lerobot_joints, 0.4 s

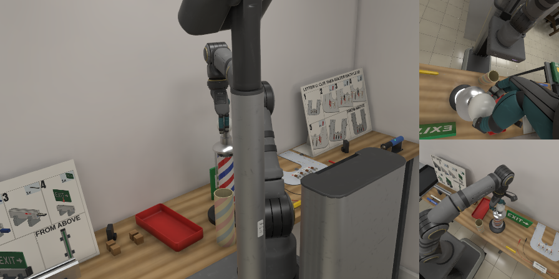R joints 32 24 11 64 -2 101 -163, 453 -195 338, 38 -31 -87, -68 55 -49, 43, tips 13 12 104, 18 68 105, 3 67 105. Torso joints 515. Base. Camera -574 607 831, 75 -54 -39, -60 -80 -6
{"j1.pos": 32.3, "j2.pos": 23.6, "j3.pos": 11.4, "j4.pos": 63.6, "j5.pos": -2.4, "j6.pos": 100.8, "j7.pos": -162.9, "grip.pos": 53, "thumb_x.pos": 12.9, "thumb_y.pos": 12.2, "thumb_z.pos": 104.3, "index_x.pos": 17.8, "index_y.pos": 67.8, "index_z.pos": 105.2, "middle_x.pos": 3.4, "middle_y.pos": 66.8, "middle_z.pos": 104.7, "t1.pos": 515.5, "forward.pos": 0.0, "left.pos": 0.0, "turn_left.pos": 0.0}

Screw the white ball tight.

{"j1.pos": 28.5, "j2.pos": 26.0, "j3.pos": 5.2, "j4.pos": 59.9, "j5.pos": 4.8, "j6.pos": 97.7, "j7.pos": -114.7, "grip.pos": 34, "thumb_x.pos": 14.9, "thumb_y.pos": 39.2, "thumb_z.pos": 97.5, "index_x.pos": 16.9, "index_y.pos": 49.6, "index_z.pos": 102.1, "middle_x.pos": 4.0, "middle_y.pos": 56.3, "middle_z.pos": 102.8, "t1.pos": 515.4, "forward.pos": 0.0, "left.pos": 0.0, "turn_left.pos": 0.0}
